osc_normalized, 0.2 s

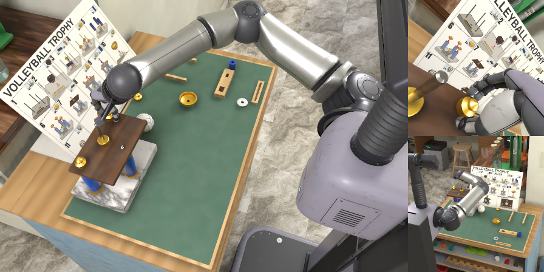R 618 -52 180, 0 -1 -100, 94 -34 0, 36, tips 12 15 104, 20 63 106, 6 64 105, -8 34 55. Base. Camera 207 372 866, 19 -53 -83, -94 -33 -1

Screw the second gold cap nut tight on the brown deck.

[0.003, -0.002, -0.004, 0.000, 0.001, 0.224, 0.09, 0.000, 0.000, 0.000, 0.000, 0.000, 0.000, 0.000, 0.000, 0.000, 0.000, 0.000, 0.000, 0.000, 0.000, 0.000]
